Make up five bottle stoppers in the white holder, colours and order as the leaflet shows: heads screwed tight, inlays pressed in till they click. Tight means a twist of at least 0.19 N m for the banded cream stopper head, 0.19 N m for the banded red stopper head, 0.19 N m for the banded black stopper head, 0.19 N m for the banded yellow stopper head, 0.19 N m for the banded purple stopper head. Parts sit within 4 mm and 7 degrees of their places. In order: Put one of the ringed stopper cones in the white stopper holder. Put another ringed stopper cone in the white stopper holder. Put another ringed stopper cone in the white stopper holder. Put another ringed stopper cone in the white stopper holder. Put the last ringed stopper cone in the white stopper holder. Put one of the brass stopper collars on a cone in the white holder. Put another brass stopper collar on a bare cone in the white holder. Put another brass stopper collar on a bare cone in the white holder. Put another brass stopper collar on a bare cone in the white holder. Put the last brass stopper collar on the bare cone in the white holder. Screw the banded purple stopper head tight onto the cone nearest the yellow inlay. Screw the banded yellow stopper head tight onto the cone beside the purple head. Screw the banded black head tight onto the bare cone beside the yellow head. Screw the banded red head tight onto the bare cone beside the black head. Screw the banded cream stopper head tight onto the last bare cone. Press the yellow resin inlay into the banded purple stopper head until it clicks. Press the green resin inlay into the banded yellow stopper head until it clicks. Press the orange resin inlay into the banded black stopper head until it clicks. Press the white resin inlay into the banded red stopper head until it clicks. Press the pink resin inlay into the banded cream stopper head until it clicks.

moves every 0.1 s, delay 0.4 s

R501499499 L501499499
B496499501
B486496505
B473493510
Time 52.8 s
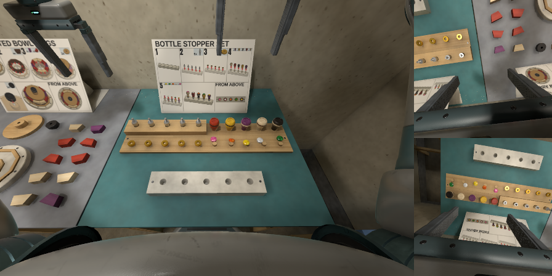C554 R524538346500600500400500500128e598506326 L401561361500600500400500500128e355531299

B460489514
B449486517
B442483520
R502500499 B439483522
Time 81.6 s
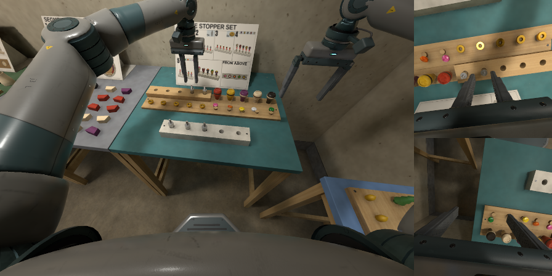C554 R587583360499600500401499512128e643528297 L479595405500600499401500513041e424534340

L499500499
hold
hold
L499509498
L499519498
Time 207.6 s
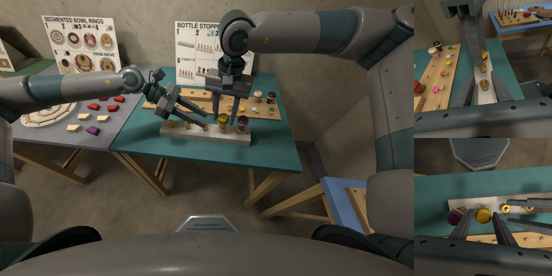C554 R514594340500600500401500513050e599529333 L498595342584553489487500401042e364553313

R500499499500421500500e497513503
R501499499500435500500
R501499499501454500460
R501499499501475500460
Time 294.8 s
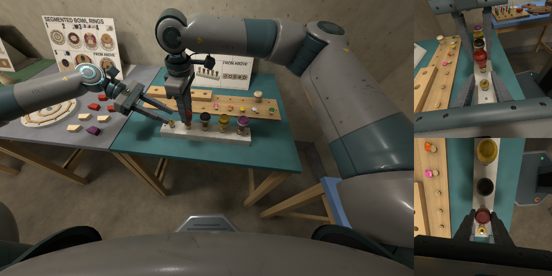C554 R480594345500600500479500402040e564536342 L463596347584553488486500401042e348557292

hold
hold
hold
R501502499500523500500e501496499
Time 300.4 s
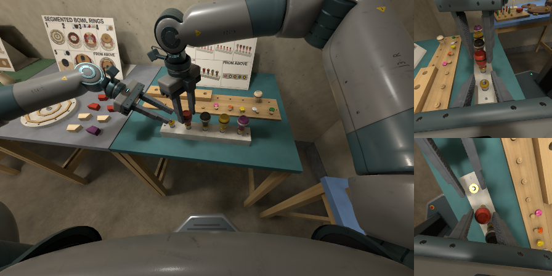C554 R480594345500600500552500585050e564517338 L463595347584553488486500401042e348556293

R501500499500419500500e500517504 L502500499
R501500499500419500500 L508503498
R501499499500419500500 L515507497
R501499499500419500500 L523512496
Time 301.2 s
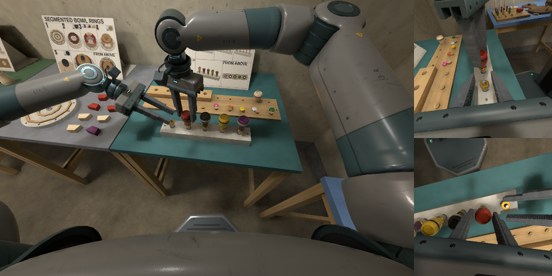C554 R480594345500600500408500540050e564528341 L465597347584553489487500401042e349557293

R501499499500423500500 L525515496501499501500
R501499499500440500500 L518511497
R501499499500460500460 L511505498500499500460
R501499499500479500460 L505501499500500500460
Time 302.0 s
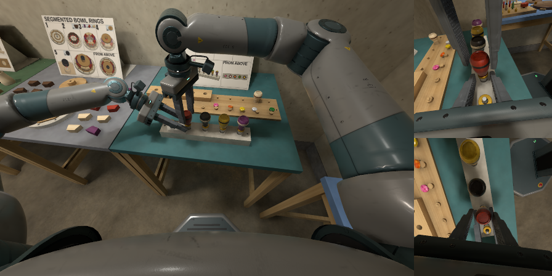C554 R479594345500600500461500408040e564535342 L480606345584553489487500401026e355560302

hold
hold
hold
hold
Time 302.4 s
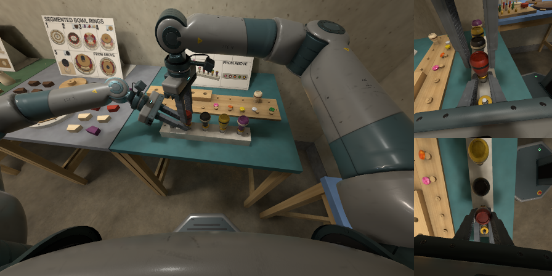C554 R479594345500600500467500406040e564535342 L480606345584553489487500401026e355560302

R501501499500523500500 L501501499
R501503499500546500500 L501503499
R501504499500566500500
R501504499500574500500
R501504499500578500500e500492499
R501504500500581500500e500489498
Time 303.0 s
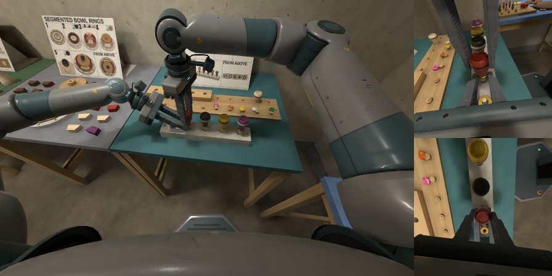C554 R479594345500600500458500409040e564535342 L480606345584553489487500401026e355560302

R501504500500582500500e500488498
R501504500500583500500e500490498
R501503499500583500500e500490498
R501503499500583500500
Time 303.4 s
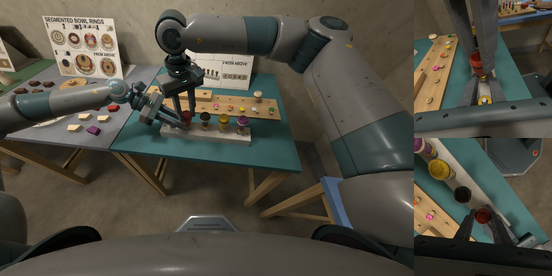C554 R479595345500600500407500464040e564532342 L480606345584552489487500401026e355561302

R501503499500583500500
R501503499500583500500e499486497
R501503499500583500500
R501503499500583500500
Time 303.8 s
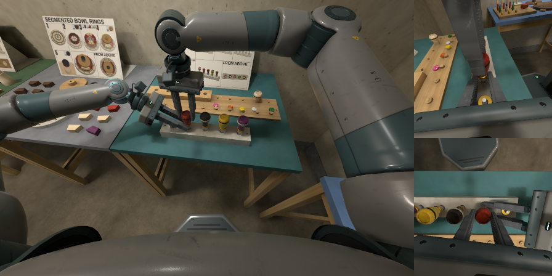C554 R479594345500600500407500538040e564529341 L480606345585552489487500401026e355561302

R501503499500583500500
R501503499500583500500
R501503499500583500500e497481494
R501503499500583500500
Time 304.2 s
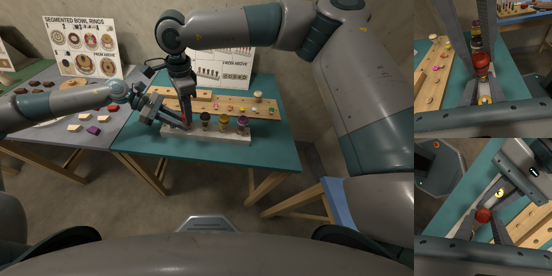C554 R479595345500600500479500598040e564523340 L480606345585552489487500401026e355561302

R501503499500584500500
R501503499500583499500
R501503499500568499500
R501503499500547499500
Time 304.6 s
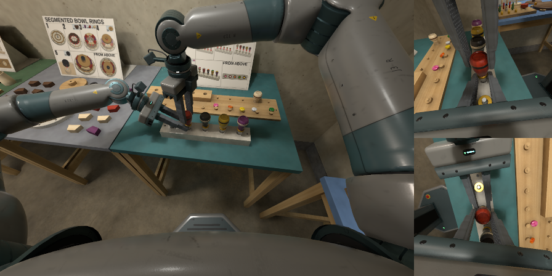C554 R479595345500600500561501579040e564517338 L480606345584553489487500401026e355561302

R501503499500526500500
hold
hold
hold
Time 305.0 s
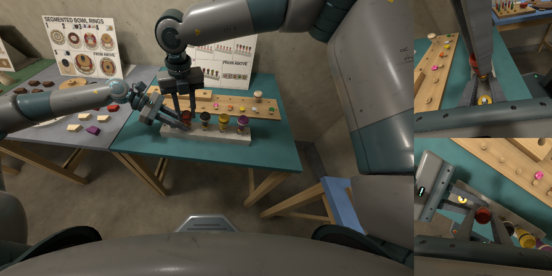C554 R479594345500600500599500511040e563511336 L480607345584553488486500401026e355561302

hold
hold
R502503499500519500500
R502503499500537500500
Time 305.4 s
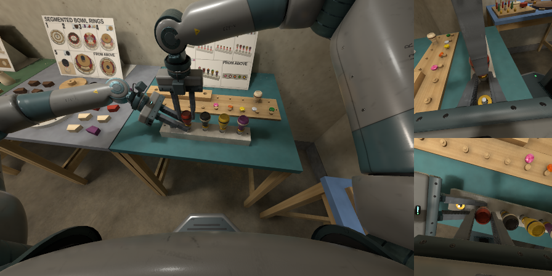C554 R479594345500600500600500497040e562511336 L480607345584553488486500401026e356561303

R502503499500553500500
R501503499500557500500e492483493
R501503499500547499500
R501503499500532499500
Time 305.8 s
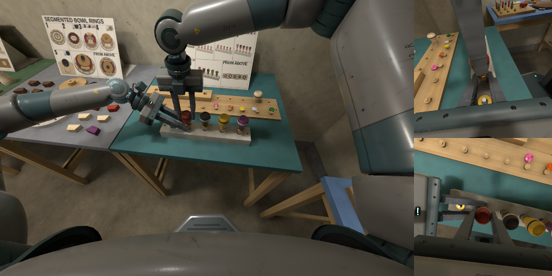C554 R479594345500600500600500493040e562510336 L480607345584553488486500401026e356561303

R501501499500519500500 L501498500
R501499499500509500514 L501496500500499500516
hold
L501496500
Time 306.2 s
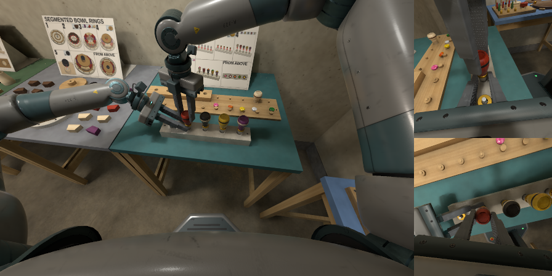C554 R479594345500600500580500440040e561504333 L480607345584553488486500401026e356561303

R501498499
hold
hold
hold
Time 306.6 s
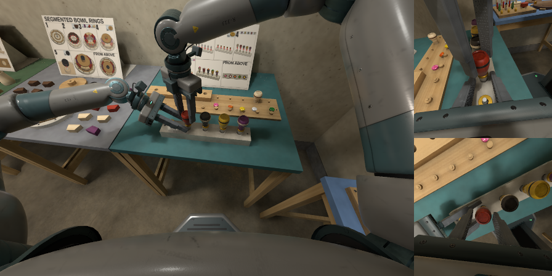C554 R479594345500600500573500432054e560504332 L480606345584553489487500401042e355560302

R501491499 L494495500
R502483499500499500500 L487491501
R503473500500490500500 L476485502
R507467502500478500500 L469482502
R521465511500460500500 L463481503
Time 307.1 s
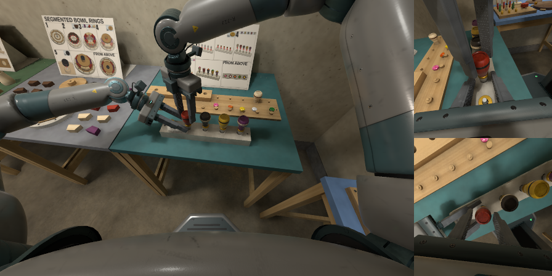C554 R479594345500600500573500431054e560503332 L480606345584553489487500401042e355560302

R535468520500446500500 L460482504
R549478528500437500500 L459484505
R556488532500434500500 L459487505e487495480
R559497533500433500500 L459490504e488494481
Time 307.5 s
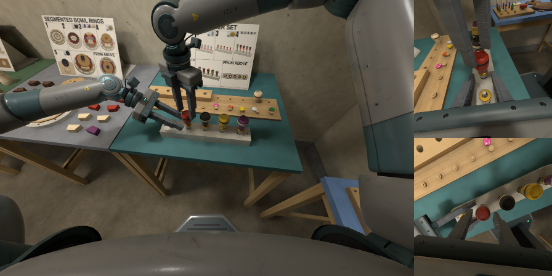C554 R480588345500600500578500437054e562501331 L474603345584553489487500401042e352559298

R558502534500434500500e547537505 L459493504
R558506533500435500500 L463494503
R558509533500435499500 L469495503
R558511532500435499500 L478496501
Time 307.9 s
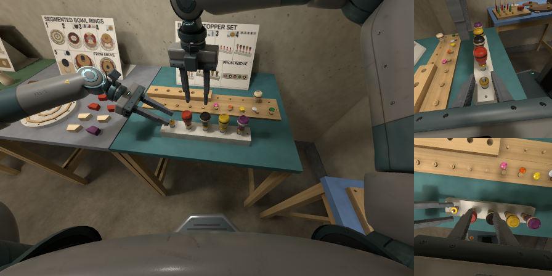C554 R492580352500600500600500492054e575505332 L462598347584553489487500401042e348557292

R558512532500435499500 L487497500
R557512532500435500500 L494498499
R556512532500436500500
R555512532500437500500e527521493
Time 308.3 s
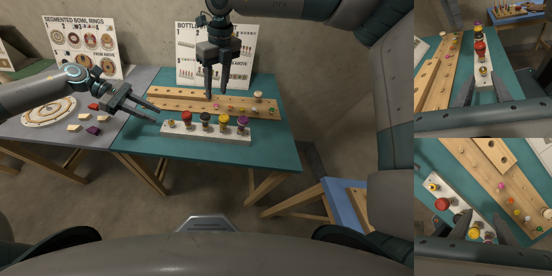C554 R511582364500600500577500564054e592519333 L449596349584553489487500401042e344556285

R555512532501438500500
R555511531501438500500
R555511531501438500500
R554511531500438500500
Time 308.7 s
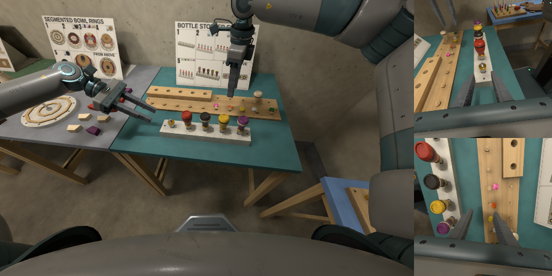C554 R528586374500600499519501598054e602527331 L446596349584553489487500401042e343556284

R553512531501438499500
R551514529501438499500
R546516525501439499500
R533519517500446500500
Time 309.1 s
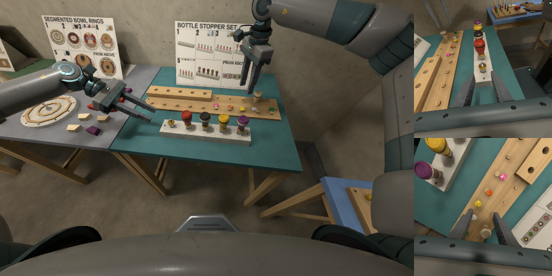C554 R545589384500600500455500589054e610532328 L446595349584553489487500401042e343556284

R520521510500456500500e503512500
R509516504501471500500
hold
hold
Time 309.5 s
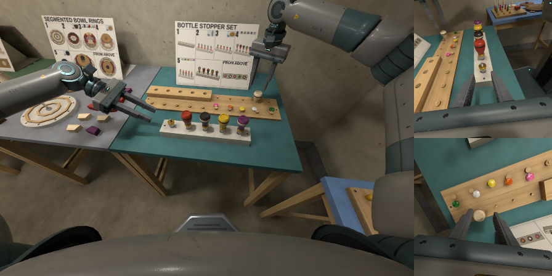C554 R559594393500600500410500544054e613537327 L446595349584553489487500401042e343556284

hold
hold
hold
R498507499
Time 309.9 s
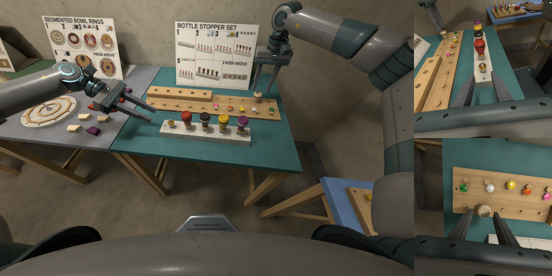C554 R563599395500600500401500514054e614539327 L446596349584553489487500401042e343556284

R497515499
R497521499
R498522499
R499519499
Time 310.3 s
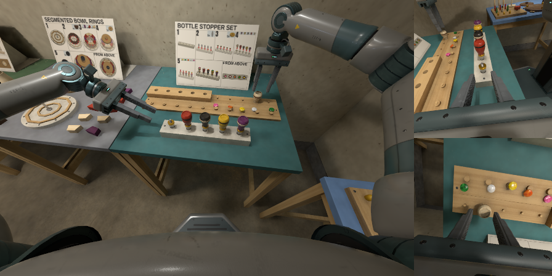C554 R563599395500600500401500513054e614539327 L446596349584553489487500401042e343556284

R500514498
R501508499500500500500
hold
hold
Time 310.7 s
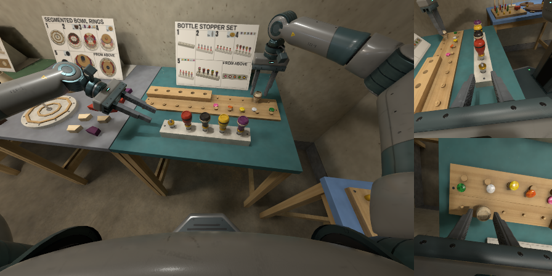C554 R562606395500600500401500513054e614542327 L446596349584553489487500401042e343556284

R500500499500500500460
R500499499500500500460
R500499499500500500460
R501499499500500500490
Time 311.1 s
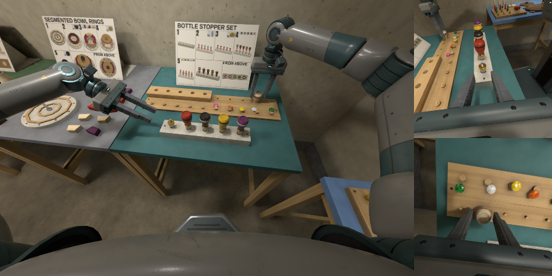C554 R562608395500600500401500513054e614543327 L446596349584553489487500401042e343556284

R501499499500500500490
R501499499500500500490
hold
hold
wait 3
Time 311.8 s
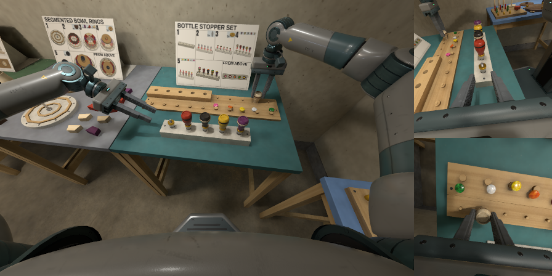C554 R562608395500600500401500513040e614543327 L446596349584553489487500401042e343556284

R500492499
R499485498500499500500
R492478495500496500500
R481474490500491500500
R465474481500485500500
R450475474500479500500
R439477469500475500500
R434477467500473500500
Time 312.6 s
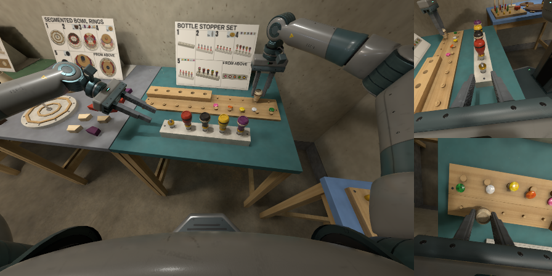C554 R560603394500600500401500510040e613541327 L446596349584553489487500401042e343556284

R432478465499473500500e466485514
R432479465499473500500
R432479465499473501500
R432479465500473501500
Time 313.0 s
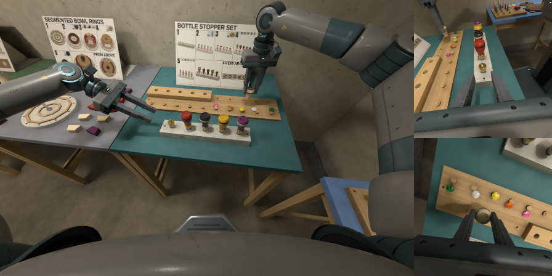C554 R543596386501600501401501486040e607537330 L446596349584553489487500401042e343556284

R432479465500473501500
R431479465500472500500
R431479465500472500500
R431479465500472500500
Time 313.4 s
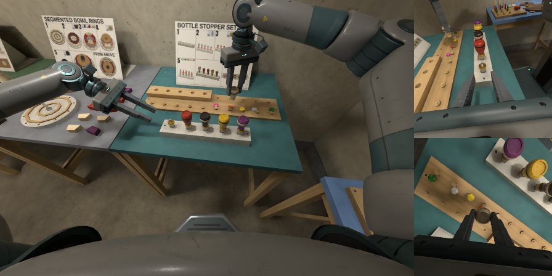C554 R522590376501600500409501459040e596532335 L446596349584553489487500401042e343556284

R431479465499473501500
R432481464499473501500e441486505
R431484464500473501500e438489503
R432491465500473500500e437493501
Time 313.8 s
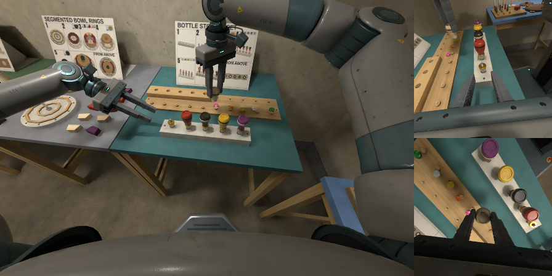C554 R504584367501600501422501437040e585529338 L446596349584553489487500401042e343556284

R435506466500472500500e440504501
R442520470500473500500
R456529477500476501500
R471529484500481501500
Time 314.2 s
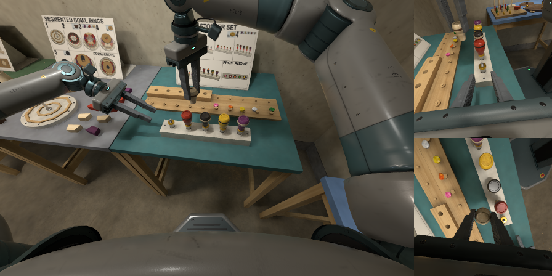C554 R480578355500600500447500415040e562524340 L446596349584553489487500401042e344556284

R484520491
hold
R498504497
hold
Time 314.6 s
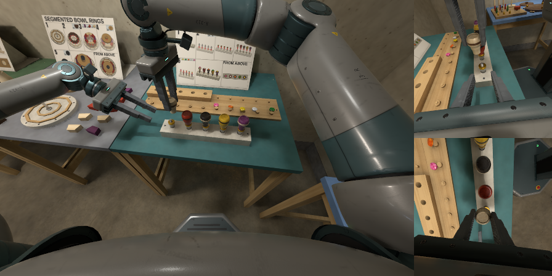C554 R465584348501600500468500405040e550527340 L446596349584553489487500401042e344556285

hold
hold
R501503499
R501506499
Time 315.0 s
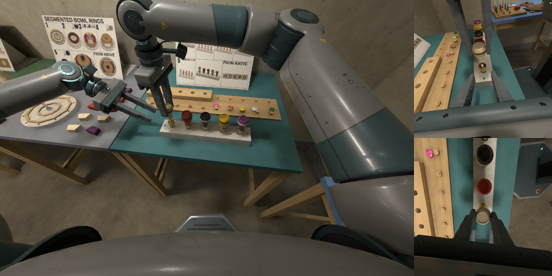C554 R462588347500600500476500403040e546530340 L446596349584553489487500401042e344556285

R501508499
R501509499
R501508499
R502508499
R502506499
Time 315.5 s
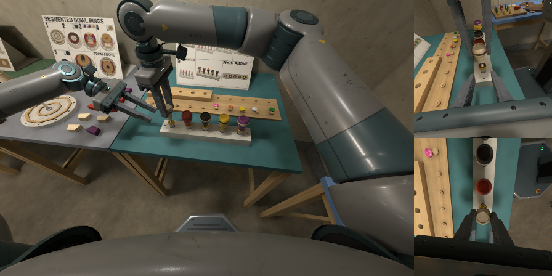C554 R462590347500600500476500403040e546531341 L446596349584553489487500401042e344556285

R501505499
R501503499
hold
hold
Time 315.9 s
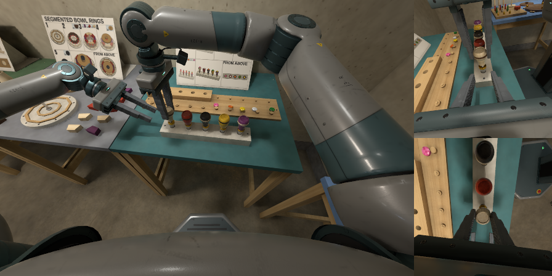C554 R462592347500600500476500403040e547533341 L446596349584553489487500401042e344556284

R501503499500523500500
R501504499500546500500
R501505499500566500500
R501505499500574500500
R501505499500578500500
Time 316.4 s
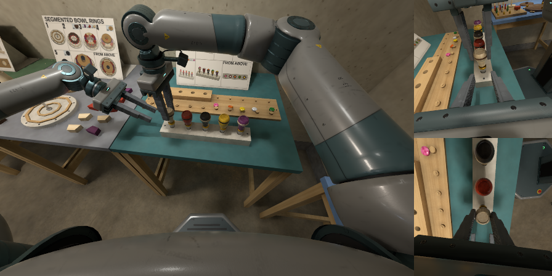C554 R462593347500600500475500403040e547533341 L446596349584553489487500401042e344556285

R501505499500579500500
R501505499500580500500e500490498
R501505499500580500500
R501505499500581500500
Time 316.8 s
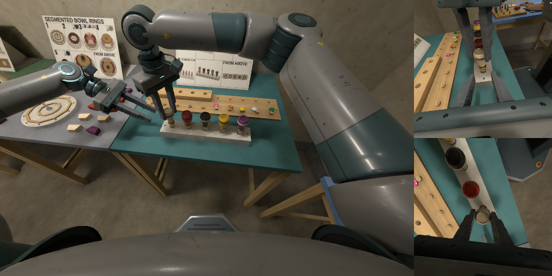C554 R462593347500600500422500437040e547531341 L446596349584553489487500401042e344556285

R501505499500581500500
R501505499500582500500
R501505499500583500500
R501505499500584500500
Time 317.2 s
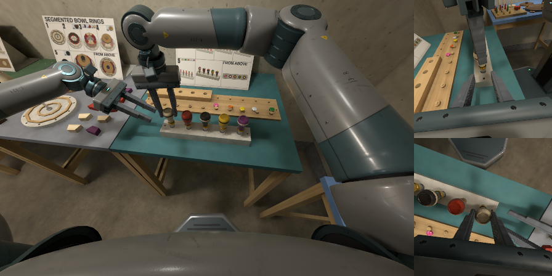C554 R462593347500600500401500516040e547527340 L446596349584553489487500401042e344556285

R501505499500584500500e498486496
R501505499500584500500
R501505499500584500500
R501505499500584500500
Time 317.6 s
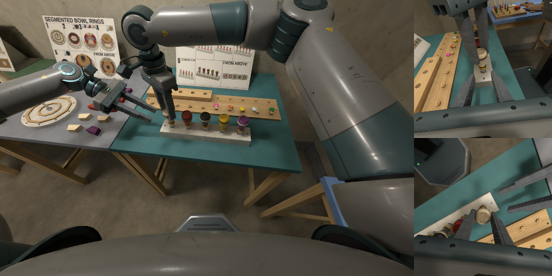C554 R462593347500600500447500585040e547523339 L446596349584553489487500401042e344556285

R502504499500584500500
R501504499500584500500
R501504498500584500500e494480492
R501504498500584499500e492477490
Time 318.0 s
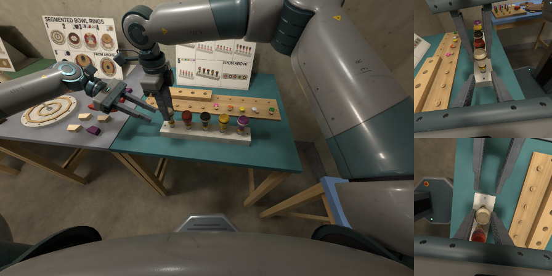C554 R462593347500600500521500598040e547519338 L446596349584553489487500401042e344556285

R501504498500583499500
R501504499500583500500
R501504499500584500500
R502504499500584500500
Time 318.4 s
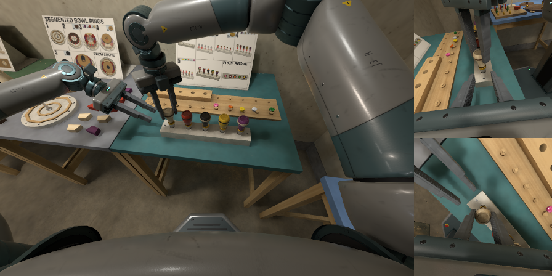C554 R462593347499600500589501546040e546513336 L446596349584553489487500401042e344556285

R502504499500584500500
R502503499500571500500
R501501499500551500515
R501500499500529500510
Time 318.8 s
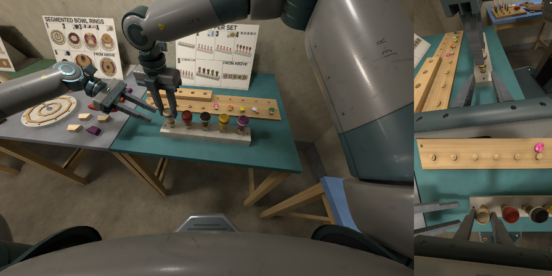C554 R462593347500600500587500452040e543503331 L446596349584553489487500401042e344556285

hold
R501497499500506500500
hold
hold
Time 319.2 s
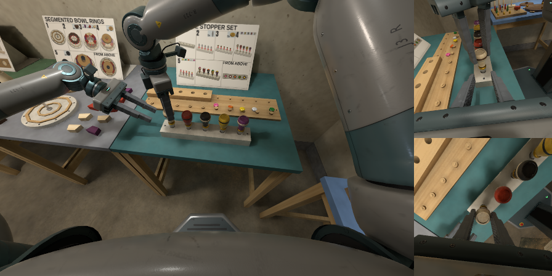C554 R462593347499600500539501408041e541498328 L446596349584553489487500401042e344556285

hold
R501499499500496500500
R501499499500475500500
R501498499500452500500
